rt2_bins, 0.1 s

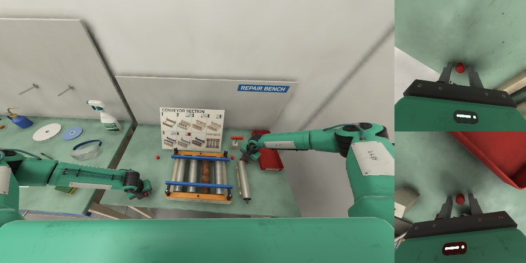R 565 -332 875, 0 1 -100, -76 -65 0, 40. L 350 293 875, 0 -1 -100, 44 -90 1, 40. Base. Camera 134 -1 1674, 65 -1 -76, -1 -100 0

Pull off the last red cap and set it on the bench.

0 128 128 128 128 128 128 162 128 128 128 128 128 128 163 128 128 128
